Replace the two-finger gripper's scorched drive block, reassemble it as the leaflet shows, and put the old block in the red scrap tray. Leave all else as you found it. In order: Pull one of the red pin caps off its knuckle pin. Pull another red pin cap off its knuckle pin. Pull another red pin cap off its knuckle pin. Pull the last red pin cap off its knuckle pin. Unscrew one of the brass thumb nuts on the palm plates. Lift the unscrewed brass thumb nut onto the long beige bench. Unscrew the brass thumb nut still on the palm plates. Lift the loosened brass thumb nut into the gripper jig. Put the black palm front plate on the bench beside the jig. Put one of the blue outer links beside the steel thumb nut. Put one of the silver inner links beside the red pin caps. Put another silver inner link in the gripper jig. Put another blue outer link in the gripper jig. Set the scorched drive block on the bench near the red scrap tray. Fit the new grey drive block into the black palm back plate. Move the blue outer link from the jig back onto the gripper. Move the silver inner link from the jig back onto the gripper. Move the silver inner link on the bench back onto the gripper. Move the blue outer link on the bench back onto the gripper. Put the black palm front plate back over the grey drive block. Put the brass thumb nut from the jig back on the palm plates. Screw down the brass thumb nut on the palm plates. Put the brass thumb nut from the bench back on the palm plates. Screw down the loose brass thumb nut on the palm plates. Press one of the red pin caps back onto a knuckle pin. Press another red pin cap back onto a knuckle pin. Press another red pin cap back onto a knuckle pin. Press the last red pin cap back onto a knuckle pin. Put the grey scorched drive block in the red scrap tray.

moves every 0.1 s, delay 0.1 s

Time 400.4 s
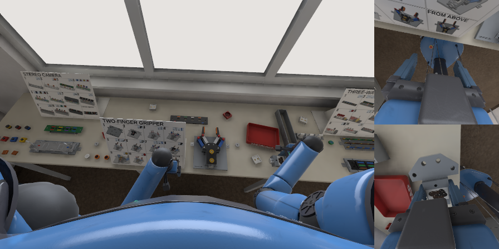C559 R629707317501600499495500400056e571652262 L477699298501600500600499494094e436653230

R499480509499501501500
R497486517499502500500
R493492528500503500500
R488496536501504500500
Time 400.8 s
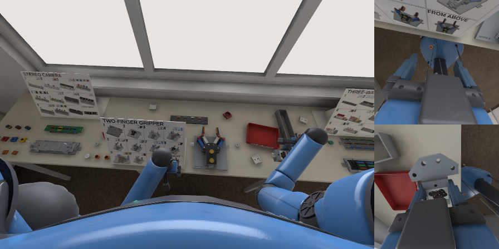C559 R628699323500600498492498400056e573651265 L477699298501600500600499494094e436653230

R486497541501505500500
R486498544500506500500
R487498545500506500500
R487498544501506500500
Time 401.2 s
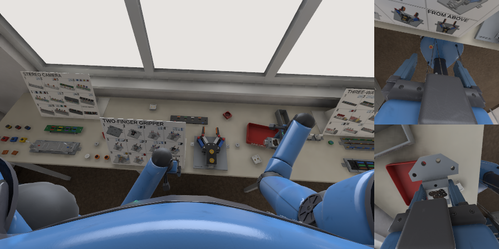C559 R622699341500600498484498401056e576647275 L477699298501600500600499494094e436653230

R489499540501505500500
R491500533500504500500
R493504524
R496509516501501500500
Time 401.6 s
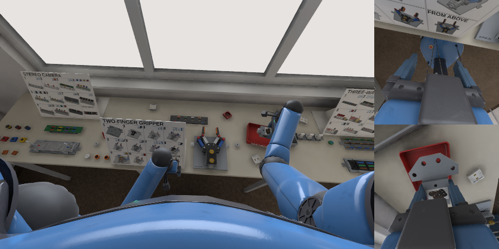C559 R617700358500600498477498403056e578641287 L477699298501600500600499494094e436653229

R498511508501501500500
R500509503
R500505500
hold
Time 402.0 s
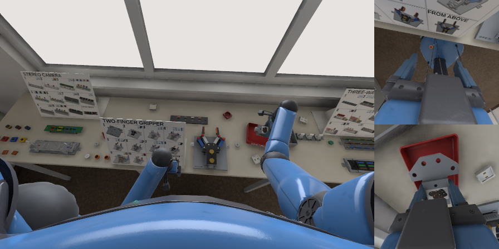C559 R616705361500600499476499403056e579639291 L477699298501600500600499494094e436653229

hold
R500498499
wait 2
R501506500
R503514501500499500500
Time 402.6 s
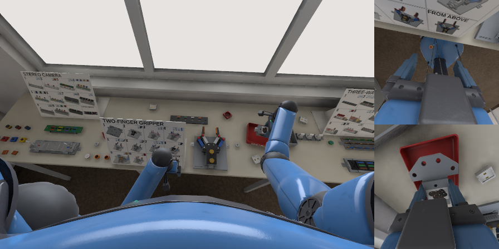C559 R616705361500600499476499403056e579639291 L477699298501600500600499494094e436653230

R502519500
R501520500
R501517499
R500511499
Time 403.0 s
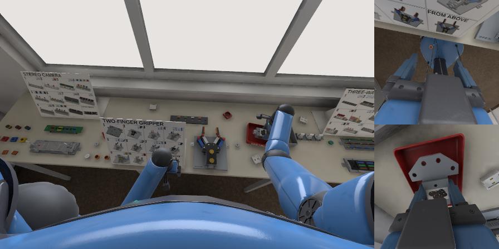C559 R617714361500600499477499403056e580637293 L477699298501600500600499494094e436652229

R499508499
R499507500500500500516
R499504501
R499501501
